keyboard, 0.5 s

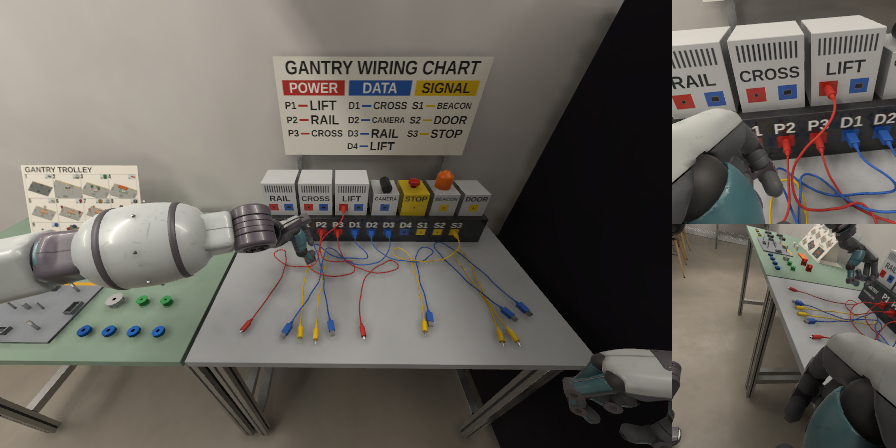R 409 459 100, -14 96 -23, -87 0 50, 12, tips 24 36 133, 26 81 136, 8 54 93. L -70 479 503, 44 89 8, 19 0 -98, 14, tips 24 -34 133, 26 -83 135, 9 -54 93. Base. Head 0 37. Camera 605, 0 60 80, 100 0 0

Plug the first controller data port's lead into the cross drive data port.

R> x1 L> d16 f12 s33 e31
